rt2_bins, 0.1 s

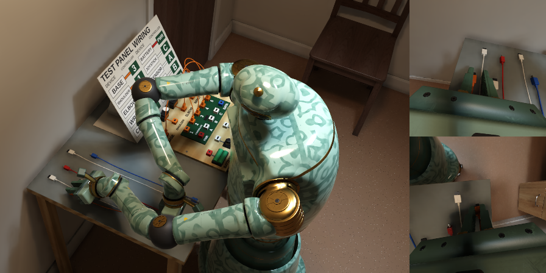R 343 91 53, -1 30 -95, 40 87 27, 12. L 666 -115 34, 70 -44 -57, -55 -84 -3, 20. Base. Camera 474 860 1433, -15 -63 -76, -99 13 9

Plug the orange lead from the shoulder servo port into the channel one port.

0 128 128 128 128 128 128 255 128 129 127 128 128 128 209 128 128 128
